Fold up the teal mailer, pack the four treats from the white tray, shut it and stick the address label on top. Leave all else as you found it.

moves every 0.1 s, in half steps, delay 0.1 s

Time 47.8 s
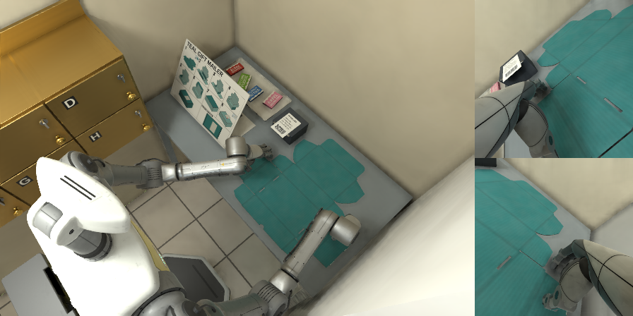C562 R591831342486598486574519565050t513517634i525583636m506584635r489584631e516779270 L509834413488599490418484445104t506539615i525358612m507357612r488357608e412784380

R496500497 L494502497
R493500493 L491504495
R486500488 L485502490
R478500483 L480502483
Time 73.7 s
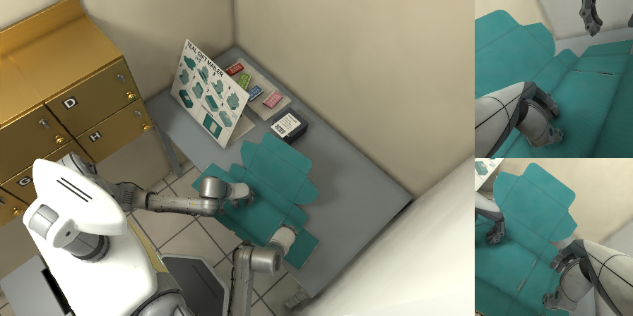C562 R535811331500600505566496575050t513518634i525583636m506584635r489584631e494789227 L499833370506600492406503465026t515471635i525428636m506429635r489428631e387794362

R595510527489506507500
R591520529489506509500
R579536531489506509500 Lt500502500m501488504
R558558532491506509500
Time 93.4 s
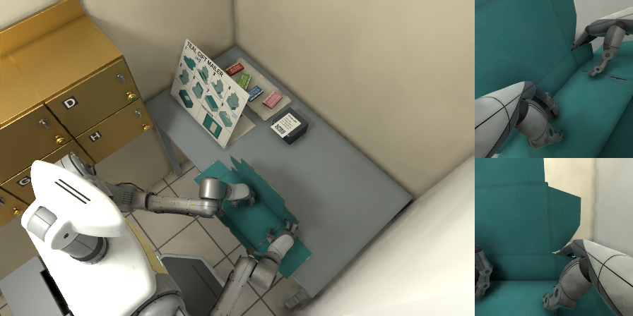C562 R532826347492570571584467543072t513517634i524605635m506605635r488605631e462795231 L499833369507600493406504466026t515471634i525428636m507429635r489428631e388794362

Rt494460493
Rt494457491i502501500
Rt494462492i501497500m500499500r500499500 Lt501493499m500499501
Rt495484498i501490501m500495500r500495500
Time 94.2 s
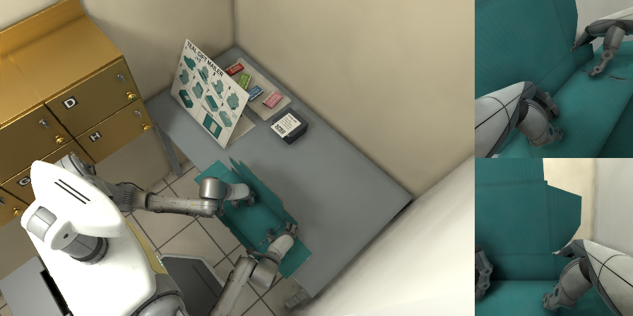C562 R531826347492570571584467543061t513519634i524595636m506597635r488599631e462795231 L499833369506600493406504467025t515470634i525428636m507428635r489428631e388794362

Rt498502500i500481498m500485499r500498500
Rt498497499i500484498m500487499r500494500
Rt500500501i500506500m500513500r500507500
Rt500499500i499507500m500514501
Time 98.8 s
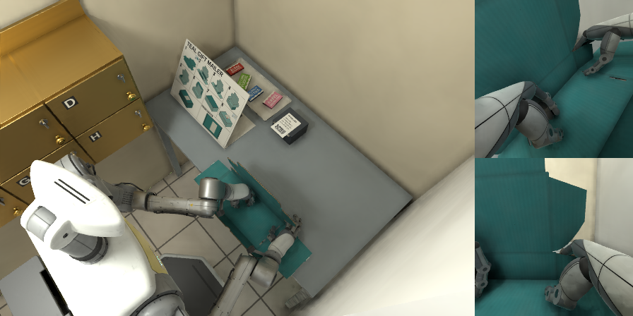C562 R532828349493570571583465543067t515529632i521600637m506624634r487631625e463796233 L499833369507600493406505466026t515470634i525428636m507429635r489428631e387794362

Ri499494501
hold
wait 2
R502512500
R502504500
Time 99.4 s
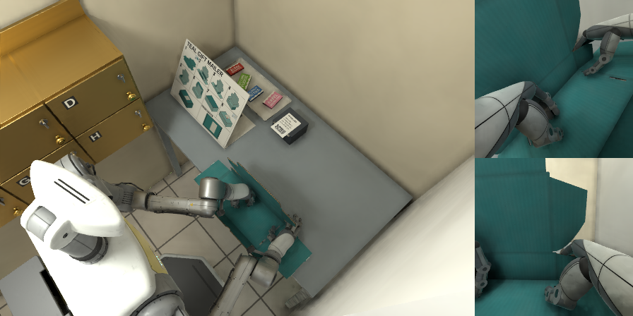C562 R532828349493570571583465543067t515528632i521600637m506624634r487631625e463796233 L499833369507600493406504466025t515470634i525428636m507429635r489428631e388794362

R500496500i504504500
R500490498i507507499
Ri508509499
R500500502500500500500i507508498 L500500502t501494499
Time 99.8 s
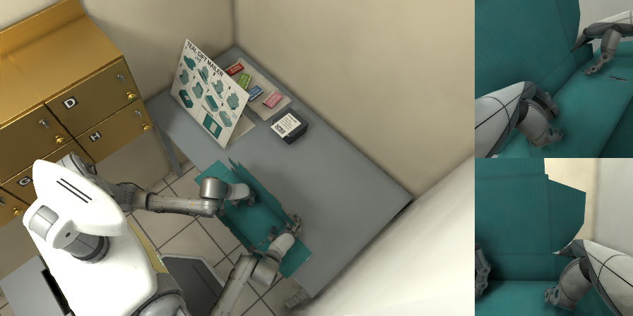C562 R533827348492571570584467543072t515526633i526606637m506624634r487631625e463796232 L499833369506600493406503466026t515471635i525428636m506430635r489428631e388794362

Ri504506498
Ri499508497 Lt500500499m500499501
Ri493511496 Lt499504501m500499500
Ri493511495 Lt499504501m500498500
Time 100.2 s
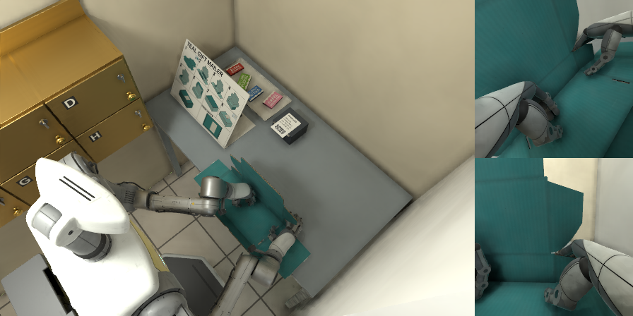C562 R533827349492571570584467543077t515526633i526615634m506624634r487631625e462796232 L499832370506600493406503466022t516467634i525428636m507430636r489428631e388794362

Ri492508496
Ri494501499 Lt500501500
Ri498496501 Lm500499500
R498494500500500498500i503491503
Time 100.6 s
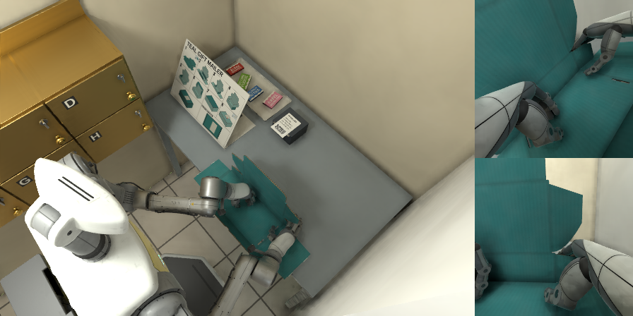C562 R533827349492571570584467543078t515526633i519617633m506624634r487631625e462796232 L499832370506600493406503466025t515470634i525428636m507429635r489428631e388794362

R498486502501500496500i507491503
R498486502503500496500i507494502
Ri508503499 Lm500498500
Ri507510497
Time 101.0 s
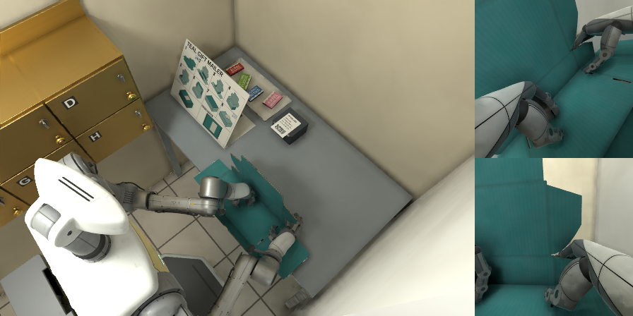C562 R533825349493570571583465543072t515526633i526604637m506624634r487631625e462795232 L499832370506600493406503466025t515470634i525428636m507429635r489428631e388794362

Ri503511497
Ri497512496 Lm500498501
Ri493511495
Ri492508496 Li499501500
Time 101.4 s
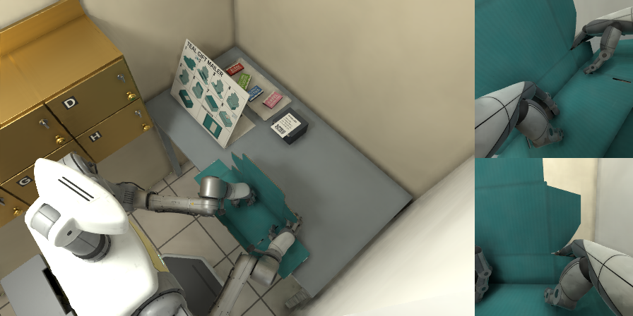C562 R533825349493570571583465543078t515526633i525617633m506624634r487631625e462796232 L499832370506600493406503466026t515470634i525428636m507429635r489428631e388794362

Ri492502498
Rt498487501i499498500
Rt497482501i505502499 Lm500499502
Li500499500
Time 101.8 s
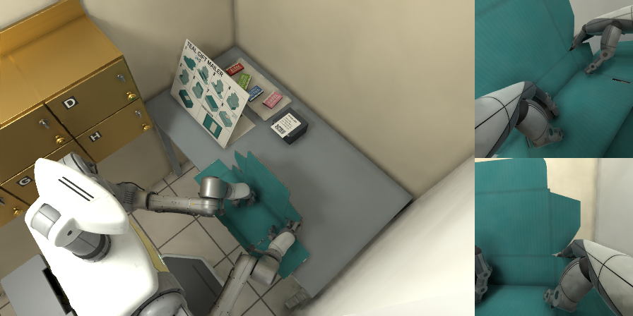C562 R533825349493570571583465543087t513515634i520614634m506624634r487631625e462796232 L499832370506600493406503466025t515470634i524429636m506429635r489428631e388794362

Rt498490500 Lt500499499
Lm500498501
Rt499495500
Lt500501501m500497501
Rt499494500 L498502498
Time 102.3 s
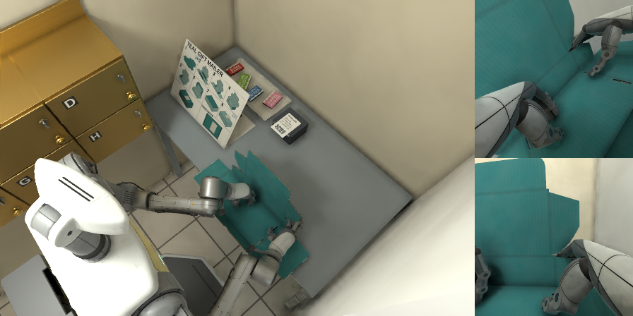C562 R533825349493570571584465542092t512511634i522614634m506624634r487631625e462796232 L499832370506600493406503466025t515470634i524428636m506430635r489428631e388794362

Rt499492500
Rt498490500 Lm500496501
hold
hold
hold
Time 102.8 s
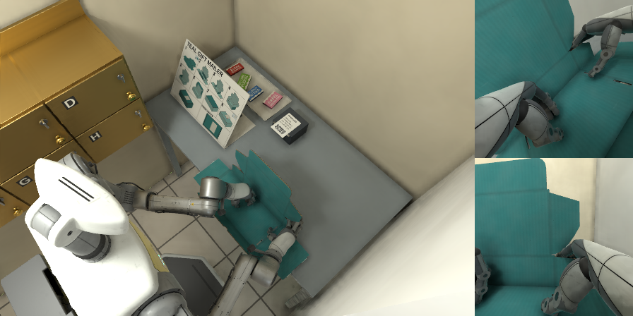C562 R533824349493570571584466542094t512509634i522614634m506624634r487631625e462796232 L499832370506600493406503466025t515470635i524428636m506430635r489428631e387794362

R496502501 Lm501495502
R494508499
R494516497498500498500t498485498i502502499
R495520495500500498500t497479497
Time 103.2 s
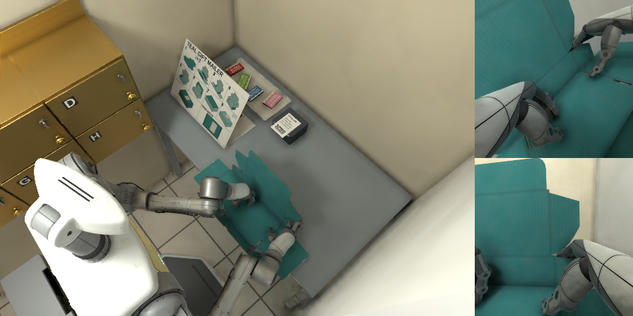C562 R533825349492570571584466542092t512510634i522613634m506624634r487631625e462795232 L499832369506600493406503466026t515470635i524428636m507428635r489428631e387794362

R495524495t496476497
R495526495
Rt496473496
Lm500499501
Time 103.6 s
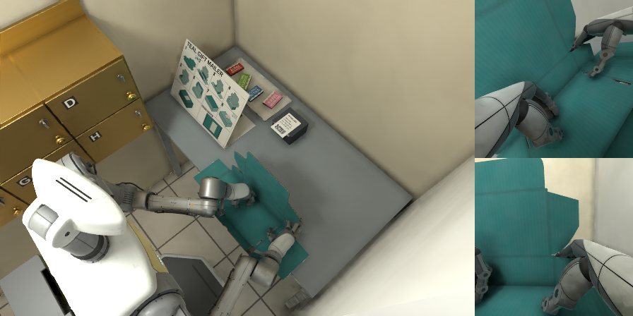C562 R532825348492569572584466542090t512512635i523612635m506624634r487631625e462795232 L499832369506600493406504466026t515470635i524428636m507427636r489428631e388794362

hold
Lm500499501
hold
Lm500499501
hold
L498494500500500500500t500501500i500499500r500499500
L491458495503492494500t499504500i500496500m500494501r500495500
L483418492506484489500t499508499i500492500m500492499r500492500
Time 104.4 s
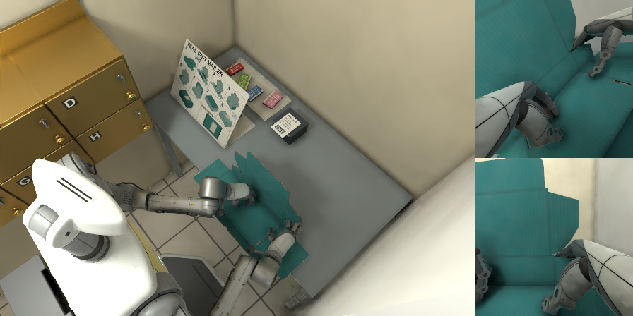C562 R533825349492569572584466542090t512511635i523611635m506624634r487631625e462795232 L499831369507600493406504465028t515471635i524428636m507427637r489428631e387794361

R494524497 L479400489508482487500t498510500i500490500m500491499r500490500e489506476
L477402491508482487500t498511500i500490500m500491499r500490500e491502491
L460424499508482489500t498510500i500490500m500491500r500489500e473502488
L443450506505484491500t498510500i500489500m500490500r500489500
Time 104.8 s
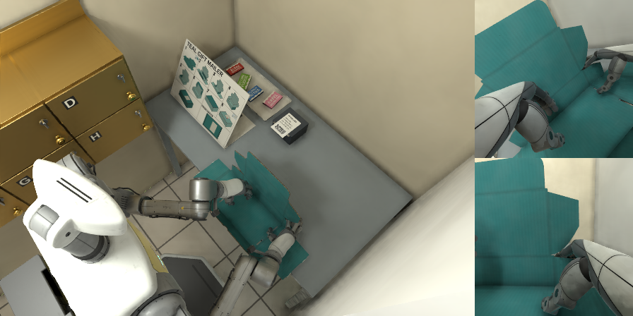C562 R533825349492569572584466542090t512511635i523611635m506624634r487631625e462796232 L494810368518598500413516454052t513483635i524416636m507415636r489415631e382795356

L444474510505488493500t498511500i500489500m500490500r500489500
L450490511505492495500t498511500i500489500m500489500r500490500
L454498512503494494500t498511499i500490500m500489500r500490500
L456498510503492494500t498510499i500490500m500489500r500490500
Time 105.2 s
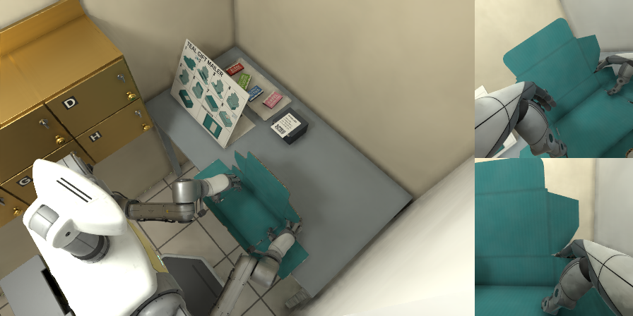C562 R533825349492569572584466542090t512511635i523611635m506624634r487631625e462796232 L482806370523597505418523447079t511497635i524401636m507401636r489401632e370795353

L456498512503492496500t498510499i500492500m500490500r500490500
L456500512503494496500t498510498i500490498m500490498r500489499
L456500512503494494500t499510496i500490496m500490496r500489497
L456506514503492494500t499511495i500489495m500489495r500490495
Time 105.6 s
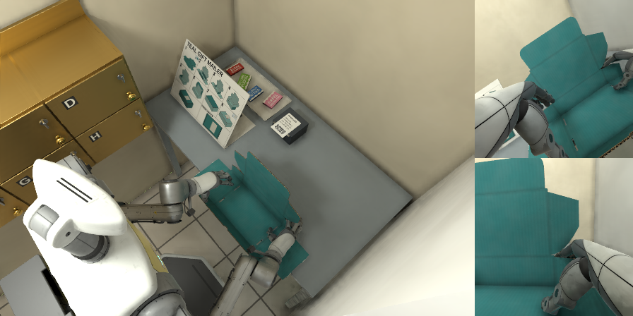C562 R533825349492569572584466542090t512511635i523611635m506624634r487631625e462796232 L473805373527596509422527444104t509510633i525388635m507388635r489387631e358792349

L457524522505488493500i500492496r500493496e438480477
L462540529505488491500
L479538523505492493500t500501499
L496530516
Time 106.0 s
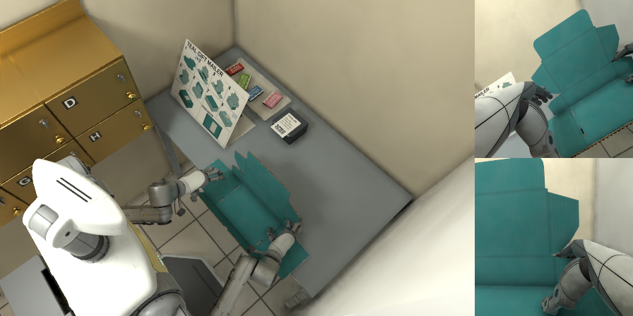C562 R533825349492569572584466542090t512511635i523611635m506624634r487631625e462795232 L464811378532594514428533439104t508519628i525379630m507378630r488378627e347788344

L505526511502496498500
L505524511
L505522511501498496500
L508520513501496496500
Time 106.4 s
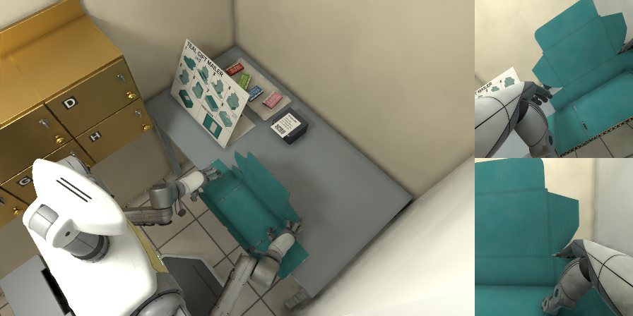C562 R533825348492569572584466542090t512511635i523611635m506624634r487631625e462795232 L465817381533593516430535438104t508519628i525378630m507378630r488378627e347789342

L523514523500494498500
L542504534500492500500
R496526497 L551496539500488500500e566522517
L555492538500482500500e576524508
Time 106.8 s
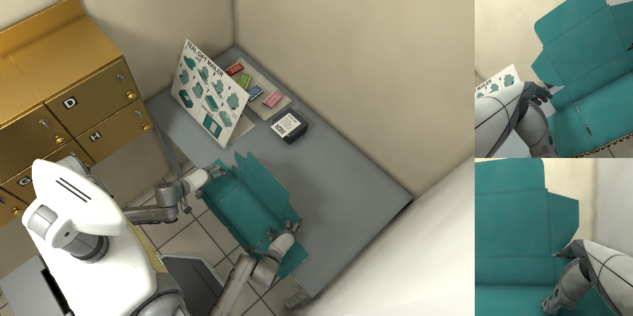C562 R532825348492569572584466542090t512511635i523611635m506624634r487631625e462795232 L471819387533593517434536434104t508519628i525378630m507378630r488378627e357792344

L558492536500478500500e582520509
L556498532498478502500e577514529
L539506524489484509500e560506547
L520514515480490515500e549502543
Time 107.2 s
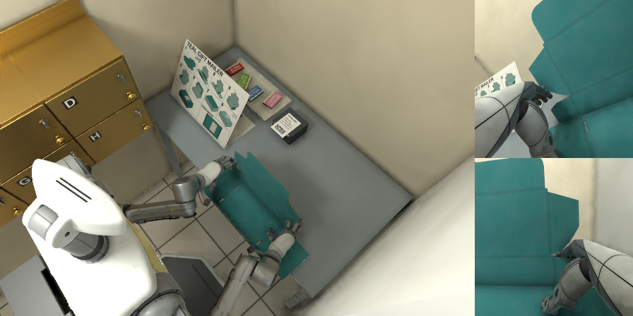C562 R533825348492569572584466542090t512511635i523612635m506624634r487631625e462795232 L482818394529594520444533424104t508520628i524379630m507378630r488378627e372795350

L507518507473496519500
R494526497 L500518502473500519500
L500510500484500512500t500499500
L500502500495500505500
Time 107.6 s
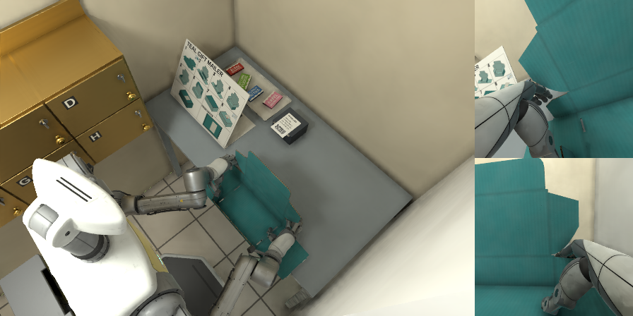C562 R533825349492569572584466542090t512511635i523612635m506624634r487631625e462795232 L483822395517599503444512418104t508519628i525378630m507378630r488378627e379795355

hold
hold
hold
L493502491t500499501i500503501m500502501r500503501
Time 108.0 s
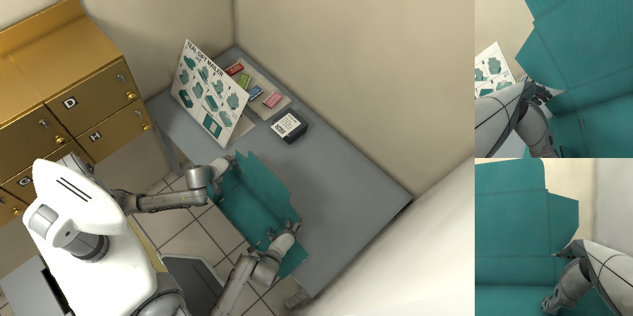C562 R533825349492569572584466542090t512511635i523612635m506624634r487631625e462795232 L483822395516599502443510418104t508518628i525378630m507378630r488378627e380795355

L484502484498500502500t500497501m500502500
L480504481495500503500t500489504i500507503m500504501r500505503
L480504481t500480505i500512504m500506501r500504503
L480506481498498502500t499476504i500515504m500507501
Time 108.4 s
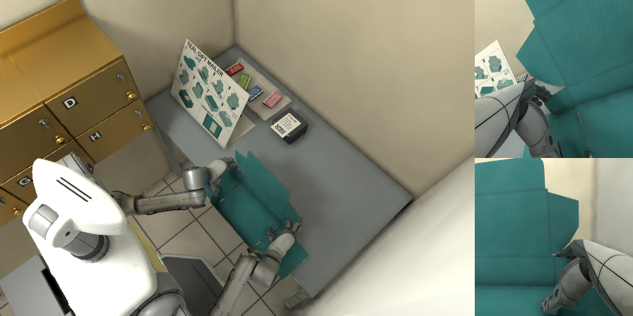C562 R532825348492569572584466542090t512511635i523611635m506624634r487631625e462795232 L479823391514599500443508418104t509512630i525382631m507381631r489382629e376795352

L480506481495500503500t499485502i500510503m500504501r500502501
L491506477497506504500t498491502i500509504m500506503r500503501
L502504470498510502500t497501502i500504503m500503503r500506501
L511504465498514502500t497507500i500500501m500501502
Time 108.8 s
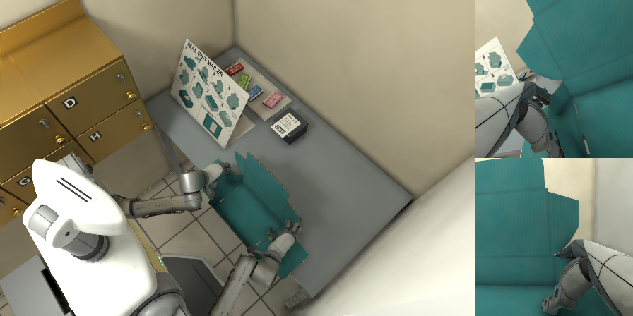C562 R532825348492569572584466542090t512511635i523611635m506624634r487631625e462795232 L476824387513599498441506420086t511493635i524394636m507389634r489386631e374795350

L519504462500518502500t497508500i500499500m500500501r500505500e503500510
L527502465500516500500t498506499i500496498m500497499r500494498
L533500468500512500500t498511496i501491496m500494497r500490497
L539498467498508500500t498510496i501491496e530502516
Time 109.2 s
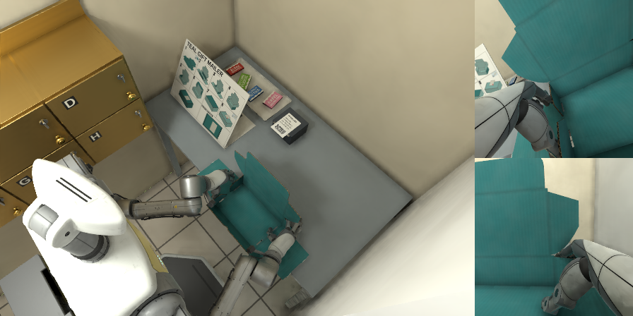C562 R532825348492569572584466542090t512511635i523612635m506624634r487631625e462795232 L480824379512599496432505427096t510502635i524392636m507387634r489387630e376795351

L541498465t498510496e533500527
L541498467500502500500i501496499m500498500e536500517
L537500469i501497499e535500511
L523500479t499503499e521498509
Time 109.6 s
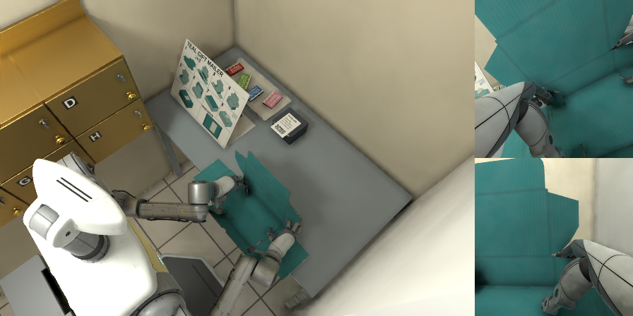C562 R533825349492569572584466542090t512511635i523612635m506624634r487631625e462796232 L489824372511599495430505429104t509512631i524384633m507382632r489381628e384796355

hold
hold
hold
hold
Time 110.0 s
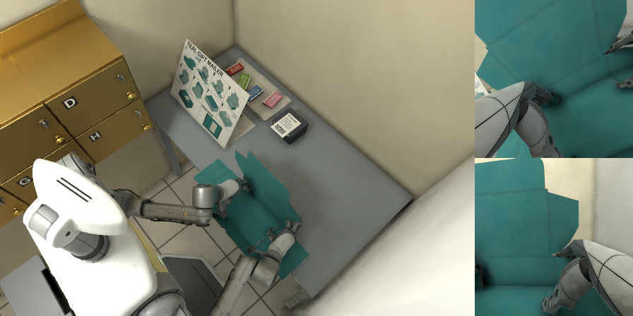C562 R533825348492569572584466542090t512511635i523612635m506624634r487631625e462795232 L491824370511599495430505429104t508514630i525383632m507382632r489381628e385795356

L479490517
L461476533500500498500
L461448533503504494500
L464424525505506493500t500502500i500499500e469492532
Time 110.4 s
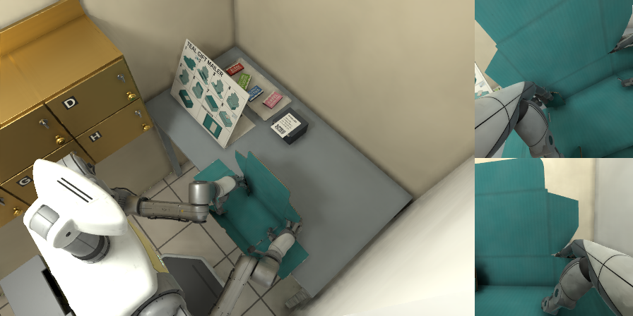C562 R533825348492569572584466542090t512511635i523612635m506624634r487631625e462795232 L486820375513599496429506429104t508514630i525383632m507382632r489381628e379794359

L446428525507506491500
L425450528510502489500
L408482526512496489500
L399508518515492492500
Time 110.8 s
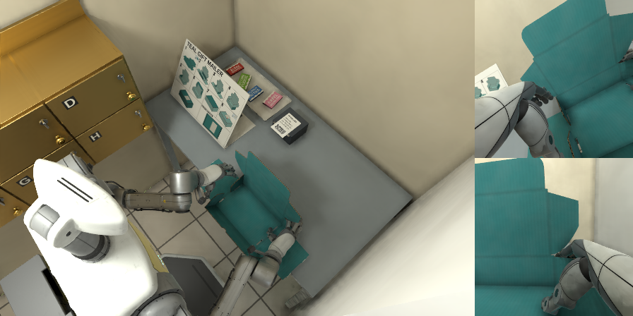C562 R533825349492569572584466542090t512511635i523612635m506624634r487631625e462796232 L473807381521598502428516432104t508516630i525382632m507382632r489381628e361791361

L397524512517486494500e378466449
L400536508517482496500e388462434
L407550503516484498500e401458426
L414564496516488498500e411456427
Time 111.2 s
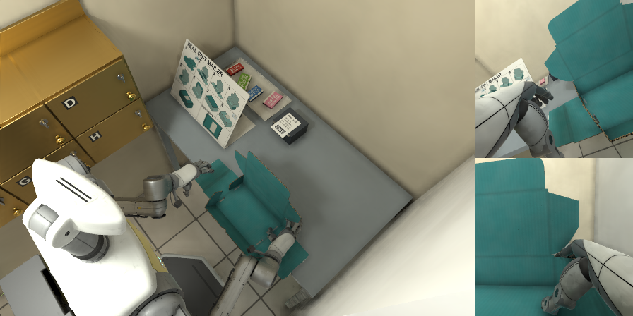C562 R532825348492569572584466542090t512512635i523612635m506624634r487631625e462795232 L451813384524596515437527428104t508516630i525382632m507382632r489381628e336783348

L424578492516494498500e426458435
L435588487516500498500e445464442
L451596487515504496500e467476447
L465600491513506494500e487488460
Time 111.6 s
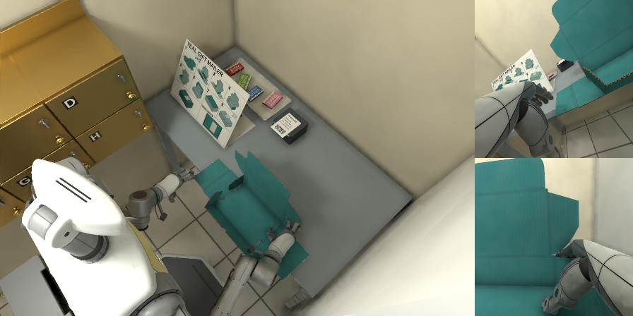C562 R532825348492569572584466542090t512512635i523612635m506624634r487631625e462796232 L435829383525593528439537430104t508516630i525382632m507382632r489381628e325775335

L484594500511508491500e504502486
L503582508509510491500e515514520
L523560525505510491500
L535534537503510492500
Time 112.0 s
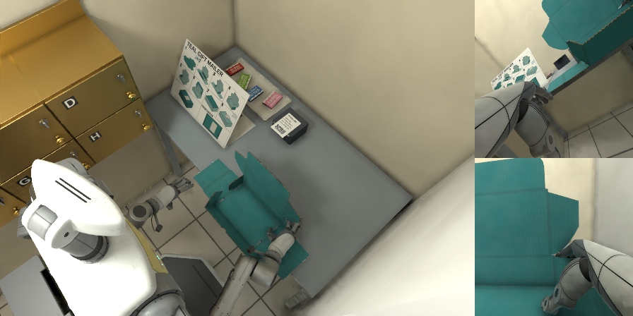C562 R532825348492569572584466542090t512512635i523612635m506624634r487631625e462796232 L433848384532588534438547437104t508516630i525382632m507382632r489381628e327778338

L532496535503510494500
L521464521503510496500
L515438506500510498500
L517422496500508500500
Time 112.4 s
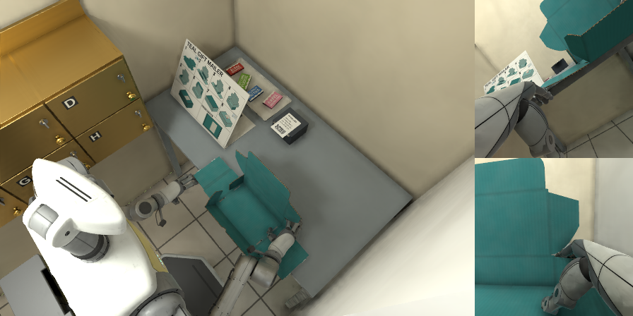C562 R532825348492569572584466542090t512512635i523612635m506624634r487631625e462796232 L439846390539586534436551443104t508516630i525382632m507383633r489381628e327777344

L522418487502506500500m500498500
L531422482m499497499e496498497
L540428475500502500500
L547434470500502500500i500498499m500499499
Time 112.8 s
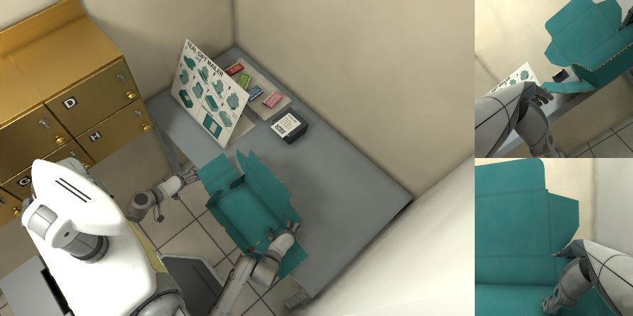C562 R532825348492569572584466541090t512512635i523612635m506624634r487631625e462796232 L444828387540586532433551446104t508516630i525384633m506381632r489381628e326777343

L551442465502502498500m500501500
L554452463503502496500
L536474477i501498499
L513492492e509506505
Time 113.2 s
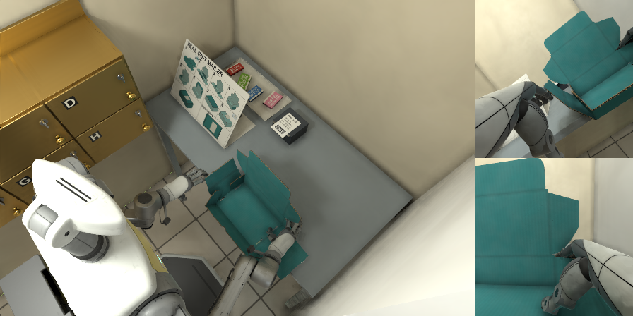C562 R532825349492569572584466542090t512512635i523612635m506624634r487631625e462796232 L454817380542585532434553447104t508516630i524382632m506381632r489381628e332781341

hold
hold
hold
hold
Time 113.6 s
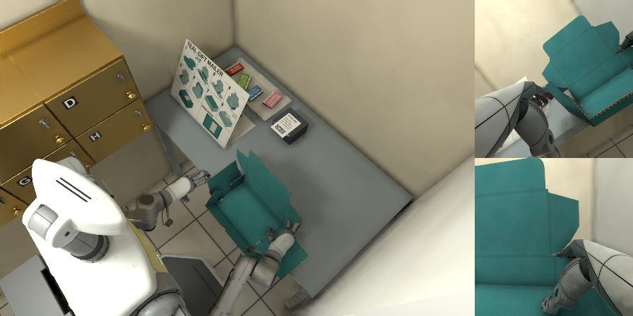C562 R532825349492569572584466542090t512512635i523612635m506624634r487631625e462796232 L455816379542585532434553447104t508516630i525381631m506382632r489381628e332781342

L502500500
L504500501
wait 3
L527494492500502500500
L553486483
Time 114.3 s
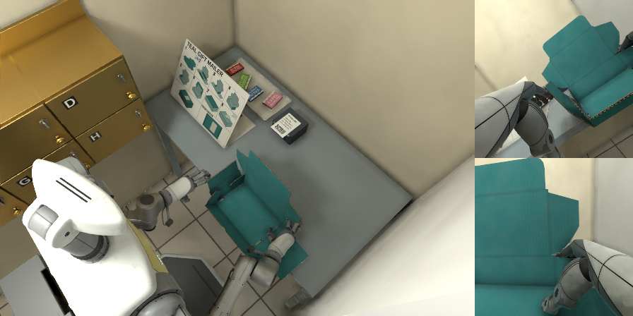C562 R532825348492569572584466542090t512512635i523612635m506624634r487631625e462796232 L456816379542585532434553447104t508516630i525381631m506382632r489381628e334782342

L558488474498500498500
L553494467496498497500i500500501
L549500466494498497500i500501501e547522482
L546502474492498499500
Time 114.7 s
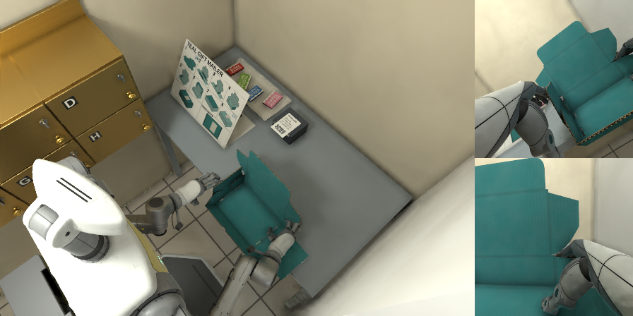C562 R532825349492569572584466542090t512512635i523612635m506624634r487631625e462796232 L468814373544585531435553446104t508516630i524381632m506382632r489381628e346788338

L540500491494498501500i501501500
L533500509499496504500
L532500517503496505500i503499499
L532500518503496506500t500498500
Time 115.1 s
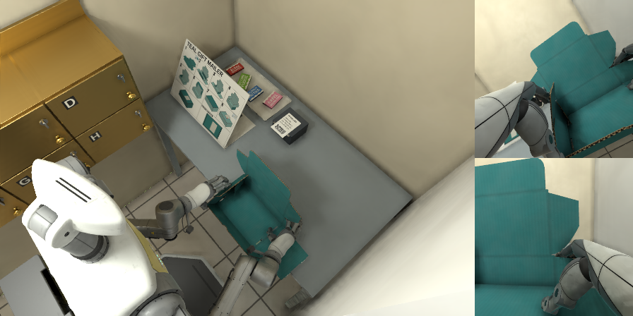C562 R532825349492569572584466542090t512512635i523612635m506624634r487631625e462796232 L475814372542586530436552443104t508517630i523382632m506382632r489381628e355792338

L532500518503496506500i503499500
L532502515501496506500i503500500
L533508507494502511500e544510518
L535512495488508516500t500497500i503500500e546510533
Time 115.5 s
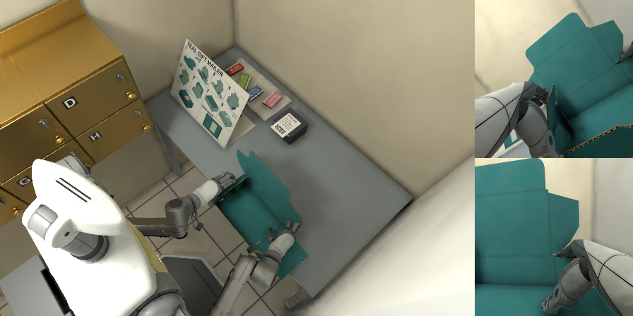C562 R532825348492569572584466542090t512512635i523613635m506624634r487631625e462795232 L481814375537587532436549441104t508517629i524382631m506382632r489381628e364794339

L536518485483510522500e552510548
Rt497482498i501500500 L539520479478510525500i503500501e561508555
Rt497483498 L535522481478508527500t500496501i501501500r500503502e565504543
L528524486478504527500t500492503i499505502m500502501r500506503e565502539
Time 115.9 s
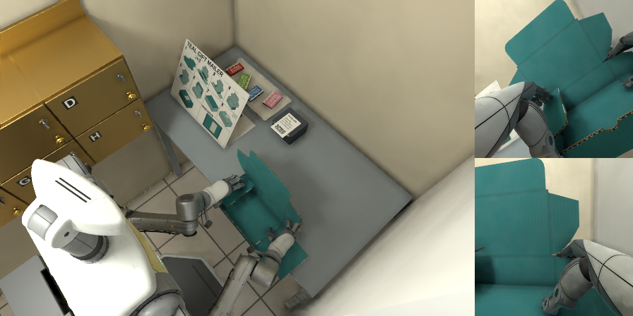C562 R532825348492569572584466542089t512512635i523612635m506624634r487631625e462795232 L488819372524595518425530441104t508516629i526380631m506381632r489381628e376796349

L522526487478502529500t500487504i498507502m501505501e562498549
Rt497479498 L516528490482502532500t500487504e563494555
Rt496476497 L513528494485502534500t499491502i500502500m500501500e563492553
R498526500 L510526497489500535500t499496501i500498499m500499500e564488551
